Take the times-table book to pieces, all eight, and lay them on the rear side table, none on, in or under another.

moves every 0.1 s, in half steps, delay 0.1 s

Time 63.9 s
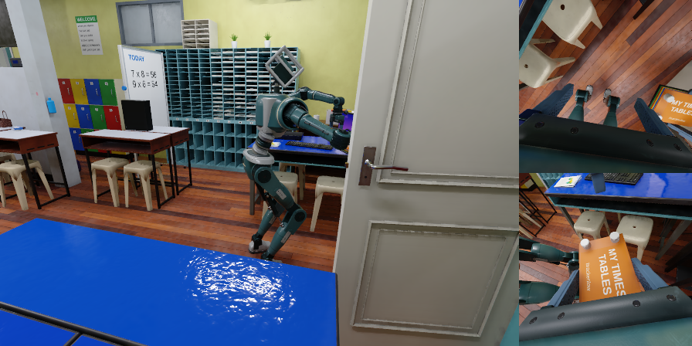C519 R642591652476561575595498532090e598559563 L630574706498600499529499404110e581514757

B500500525
B500500522
B500500520
B500500517
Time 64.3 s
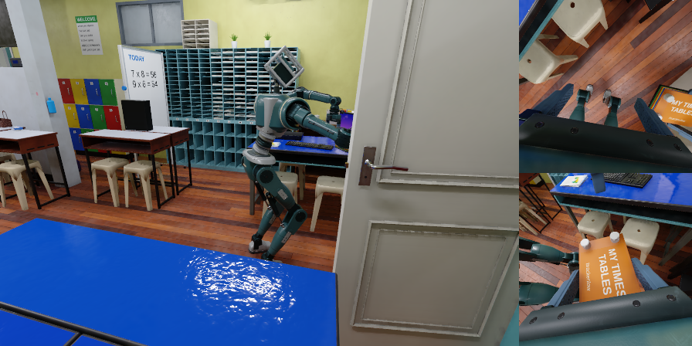C519 R642591661471561573592498539090e606559569 L627574714498600499536499407110e574514762

B500500515
B500500511
B500500508
hold
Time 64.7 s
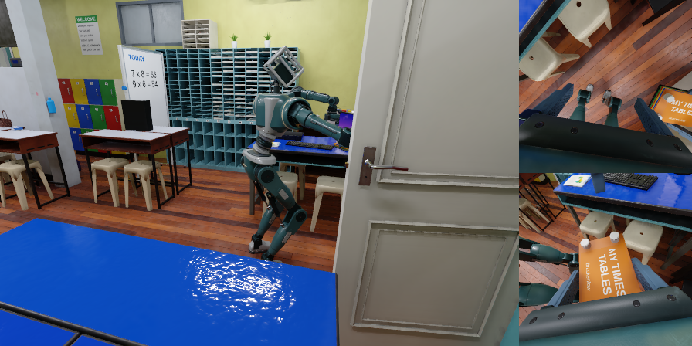C519 R642591666468561572590498543090e610559574 L625574718498600498540499408110e570514765

hold
hold
E507497
E526491
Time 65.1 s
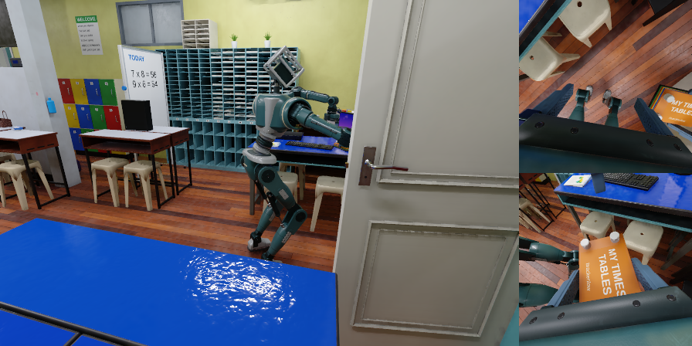C519 R642591666467561572590498543090e611559574 L625574719498600498540499408110e569514765

E552483
E582474
E610465
E633457
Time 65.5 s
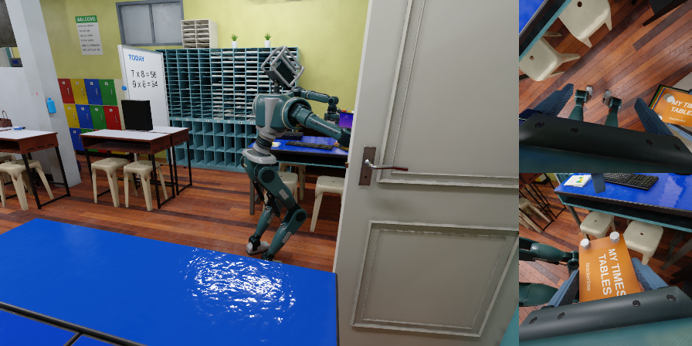C519 R642591666467561572590498543090e611559574 L625574719498600499540499408110e569514765

E649451
E658448
E661447
E655450
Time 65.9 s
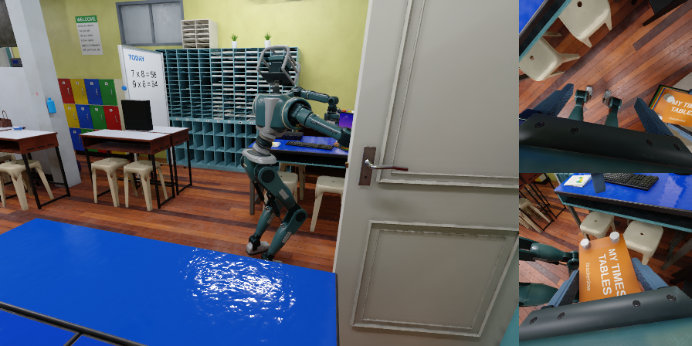C519 R642591666467561572590498543090e611559574 L625574719498600499540499408110e569514765

E641454
E621461
E596469
E565479
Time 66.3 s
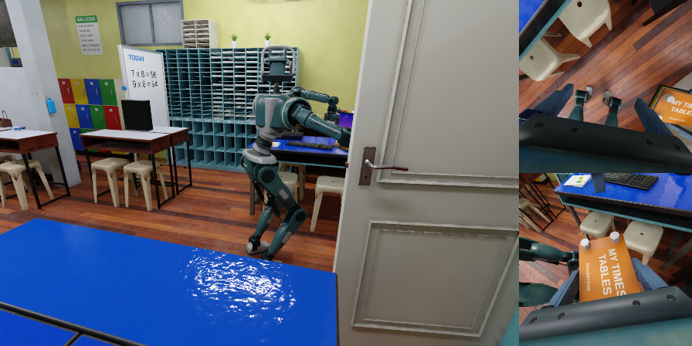C519 R642591666467561572590498543090e611559574 L625574719498600499540499408110e569514765

hold
hold
hold
hold
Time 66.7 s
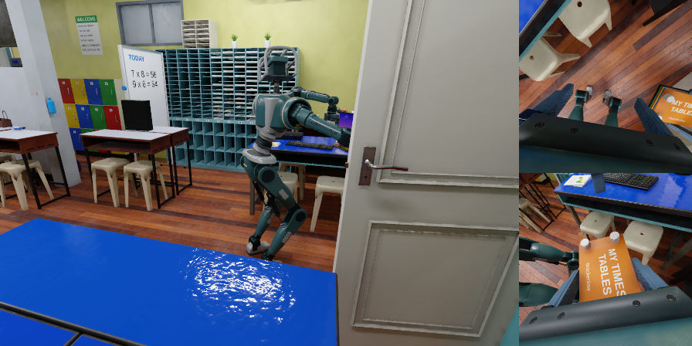C519 R642591666467561572590498543090e611559574 L625574719498600499540499408110e569514765

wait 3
E497501
E481508
E454519
E422531
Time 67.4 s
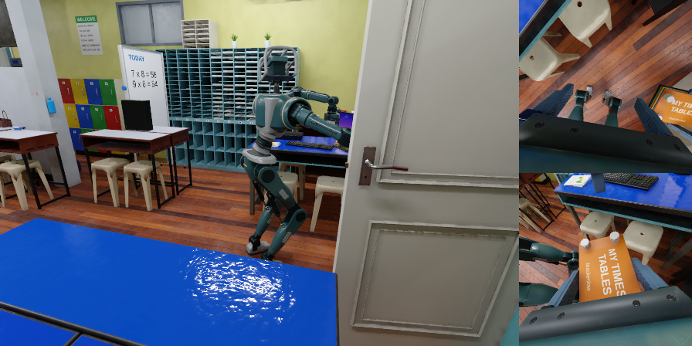C519 R642591666467561572590498543090e611559574 L625574719498600499540499408110e569514765

E392543
E368553
E353560
E345562
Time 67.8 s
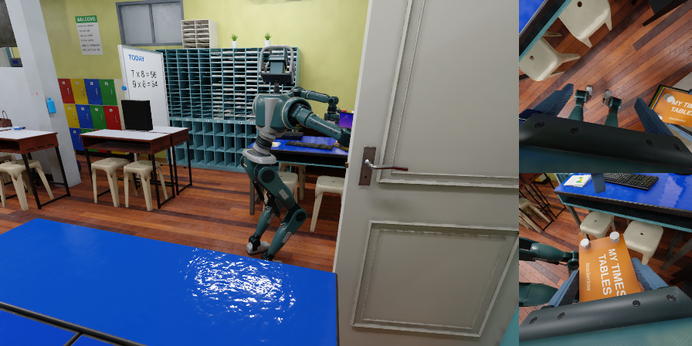C519 R642591666467561572590498543090e611559574 L625574719498600498540499408110e569514765

E347562
E357557
E376550
E402540
